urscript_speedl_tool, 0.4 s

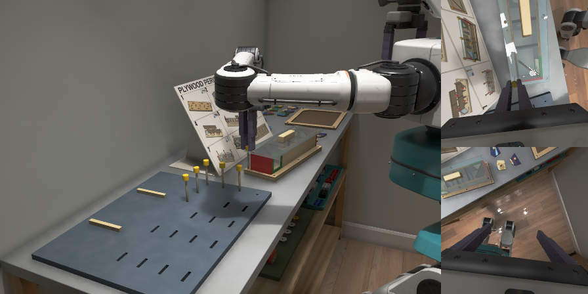R 553 187 1216, 0 100 0, 88 0 48, 128. L 74 390 1101, 1 100 -1, 80 -1 -61, 15. Base. Camera 483, -1 34 94, 100 2 0

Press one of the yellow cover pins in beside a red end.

speedl(in_tool([0.000, 0.000, 0.000, 0.00, 0.00, 0.00]), a=5) # right
rq_move(0) # right
speedl(in_tool([0.000, 0.000, 0.010, 0.00, 0.00, 0.00]), a=5) # left
rq_move(255) # left
set_base([0.000, 0.000, 0.000])
